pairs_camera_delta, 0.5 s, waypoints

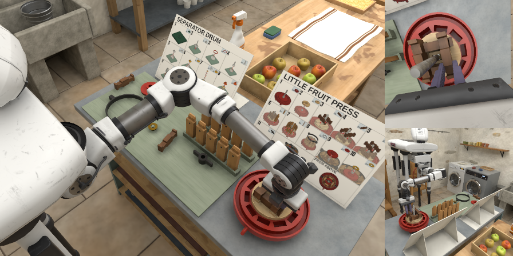R 257 216 882, 14 52 84, 70 55 -46, 19. Base. Camera 931, 2 -66 -75

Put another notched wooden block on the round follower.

position x=+0 y=+0 z=+0 rotation rx=+0.0 ry=+0.1 rz=+0.0 grip=+11 | base forward=+0 left=+0 turn_left=+0.0
